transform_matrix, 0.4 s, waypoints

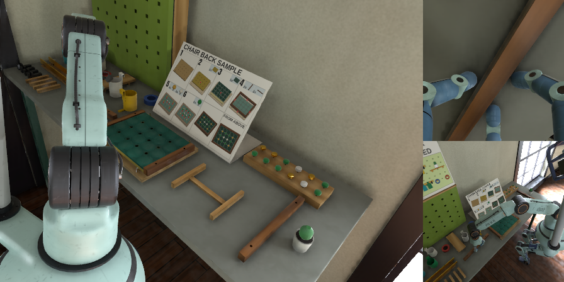R 407 506 23, 0 0 -100, -99 13 0, 44, tips 0 -30 147, 26 15 146, -26 15 146. Base. Camera -320 -393 678, 73 35 -59, 50 -86 12
matrix: -0.129 -0.992 0.000 0.407 -0.992 0.129 -0.003 0.506 0.003 -0.001 -1.000 0.023; gripper: 0.044; thumb: 0.000 -0.030 0.147; index: 0.026 0.015 0.146; middle: -0.026 0.015 0.146
base: 0.000 0.000 0.000

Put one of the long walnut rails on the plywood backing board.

matrix: -0.129 -0.992 0.001 0.407 -0.992 0.129 -0.002 0.506 0.002 -0.001 -1.000 0.023; gripper: 0.036; thumb: 0.000 -0.025 0.147; index: 0.023 0.013 0.146; middle: -0.022 0.013 0.146
